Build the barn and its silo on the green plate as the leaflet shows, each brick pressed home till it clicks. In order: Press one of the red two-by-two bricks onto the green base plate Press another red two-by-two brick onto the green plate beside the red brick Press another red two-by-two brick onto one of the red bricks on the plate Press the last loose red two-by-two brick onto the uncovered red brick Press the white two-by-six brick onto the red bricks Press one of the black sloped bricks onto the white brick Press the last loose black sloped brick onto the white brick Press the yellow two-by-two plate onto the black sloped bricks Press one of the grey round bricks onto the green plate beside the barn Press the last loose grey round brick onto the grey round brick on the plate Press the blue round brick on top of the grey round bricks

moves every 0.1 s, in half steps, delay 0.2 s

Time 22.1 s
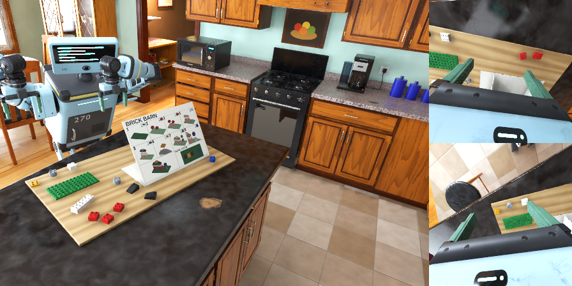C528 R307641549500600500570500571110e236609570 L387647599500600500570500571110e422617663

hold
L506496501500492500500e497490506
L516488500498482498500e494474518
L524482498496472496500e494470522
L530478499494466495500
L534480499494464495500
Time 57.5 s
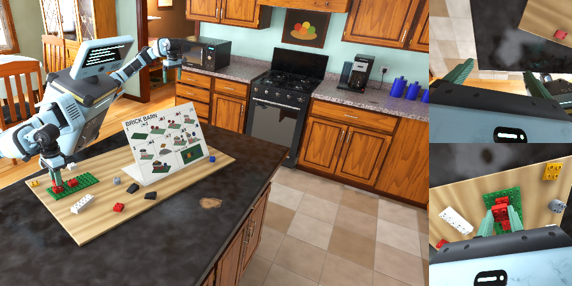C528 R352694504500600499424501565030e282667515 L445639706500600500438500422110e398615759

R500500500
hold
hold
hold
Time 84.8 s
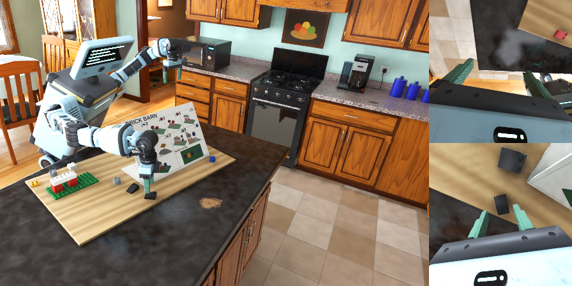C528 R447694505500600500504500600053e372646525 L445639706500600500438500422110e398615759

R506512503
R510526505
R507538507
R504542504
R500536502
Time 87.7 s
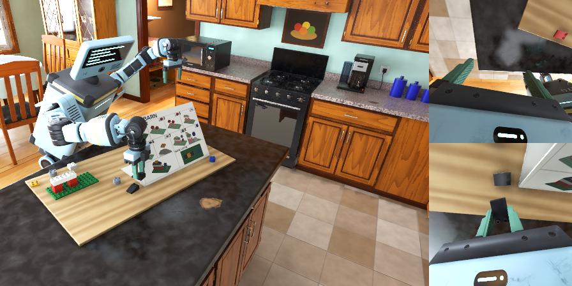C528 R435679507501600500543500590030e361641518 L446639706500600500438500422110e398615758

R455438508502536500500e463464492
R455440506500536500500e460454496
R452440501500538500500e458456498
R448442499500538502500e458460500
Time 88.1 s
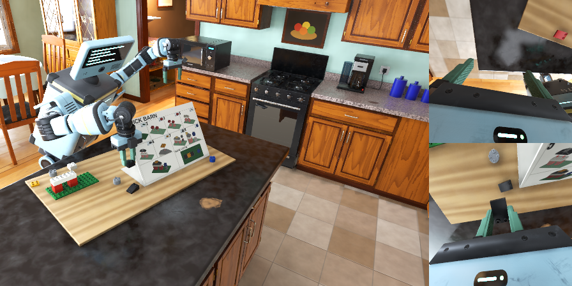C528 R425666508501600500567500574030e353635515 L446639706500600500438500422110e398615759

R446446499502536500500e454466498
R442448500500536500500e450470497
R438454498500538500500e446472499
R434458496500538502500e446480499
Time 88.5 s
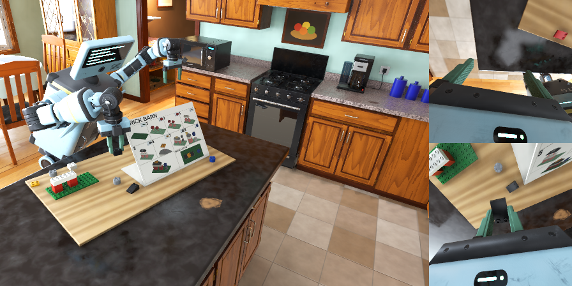C528 R413653508501600500585499552030e343626515 L446639706500600500438500422110e398615759

R428470493502536502500e442492494
R426484493502536500500e434500492
R426504497500536500500e431516487
R428520501500536502500e433528486
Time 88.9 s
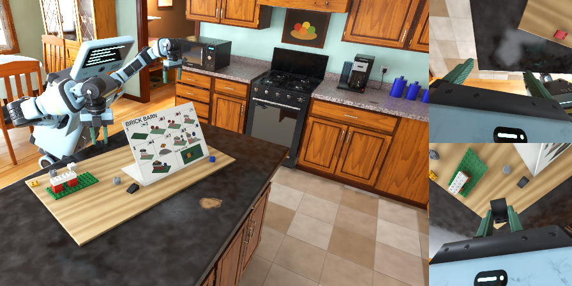C528 R398645507500600500597500526030e330622514 L446639706500600500438500422110e398615759

R433536504500538502500e437538486
R441544506500536500500e445550485
R453544508502530500500e459554486
R465536507502526500500e469544491
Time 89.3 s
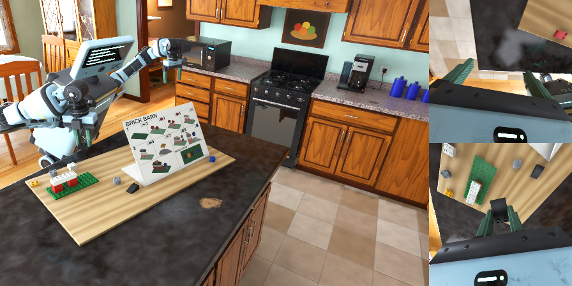C528 R383651508500600500600500498030e315628511 L445639706499600500438500422110e398615759

R469534507500524502500e470534495
R471534507500522502500e472530497
R475536508500520500500e472526499
R479538508500518500500e465510505
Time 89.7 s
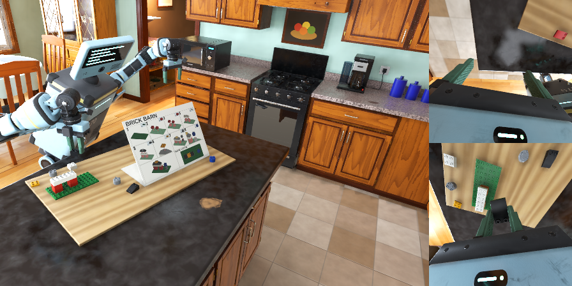C528 R375659509500600500598500478030e307639508 L446639706500600500438500422110e398615759

R477538508500520500500e452480516
R469548509500528500500e439458528
R461560512500534500500e430454536
R458564516502536500500
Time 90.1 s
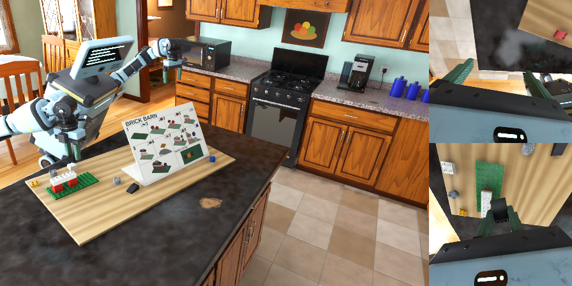C528 R370668511500600500593500463030e299640510 L446639706500600500438500422110e398614759

R462562515502536500500
R473554511500528500500
R483542506500518500500
R492524503500508500500
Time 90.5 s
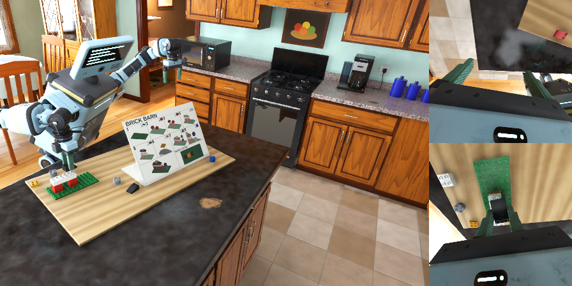C528 R362682514500600500580500440030e286632517 L445639706500600500438500422110e398615759

hold
hold
R500500500500500500500
hold
hold
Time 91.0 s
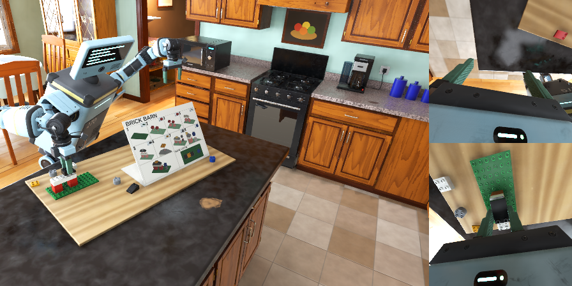C528 R360686515500600500576500435030e283631519 L446639706500600500438500422110e398615759

hold
R500504502500502500500
R498506504
R498506504
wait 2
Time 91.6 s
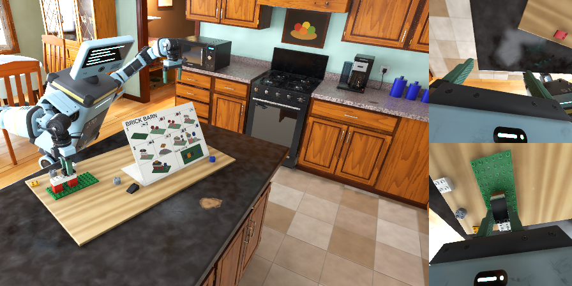C528 R360687515500600500575500434030e283631519 L446639706500600500438500422110e398615759

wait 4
R500506500
R500512500
R500516500
R500522500
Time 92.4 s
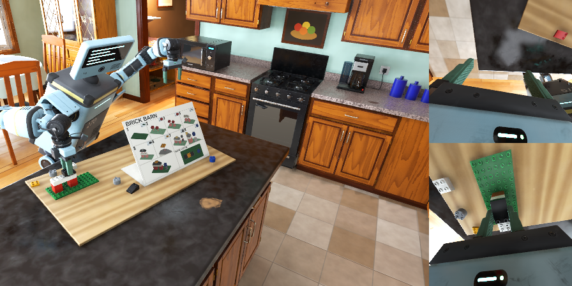C528 R360688515500600500575500434030e283631519 L445639706500600500438500422110e398615759

R500526500
R500528500
R500530500
R500528500
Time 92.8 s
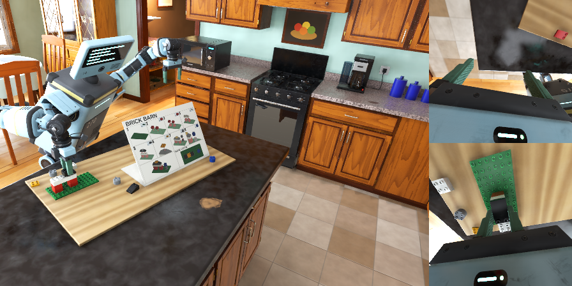C528 R360688515501600499575499434030e283630519 L445639707500600500438500422110e398614759

R500518502
R500510502
R500508502
hold
hold
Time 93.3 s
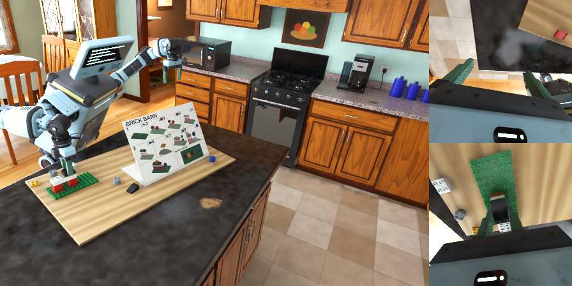C528 R360688515501600500575499434030e283630519 L445640706500600500438500422110e398615759

R502500502
R502494502
R500494502500502500500
Re498506500
hold
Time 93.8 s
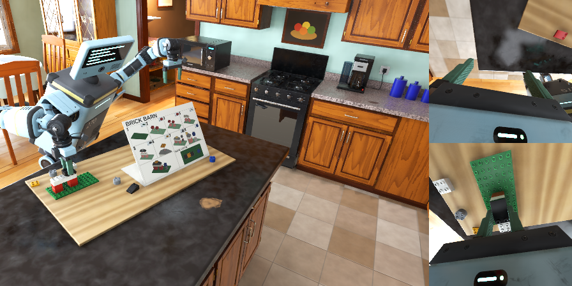C528 R360687516500600500576500434030e283630519 L446639706500600500438500422110e398615759

hold
hold
hold
hold
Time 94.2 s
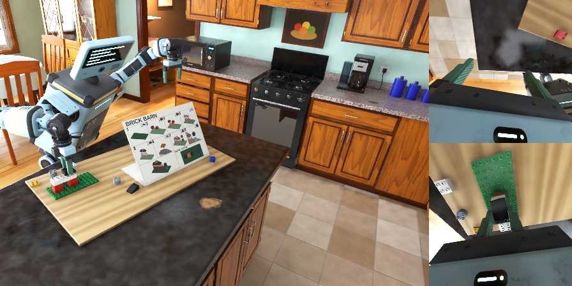C528 R360687516500600500575500434030e283631519 L445639706500600500438500422110e398615758

hold
hold
R500502500
R498502498
R498502498
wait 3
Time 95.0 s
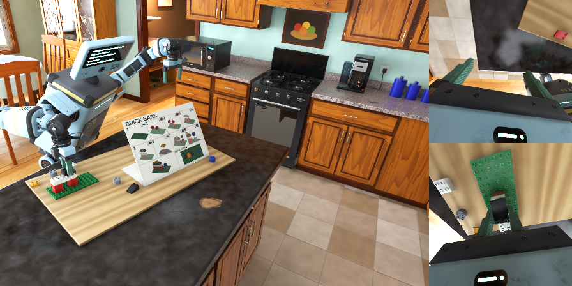C528 R360688515500600500575500434030e282631519 L445639706500600500438500422110e398615758

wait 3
R500506500
R500514500
R500516500
R498520500
R498524500
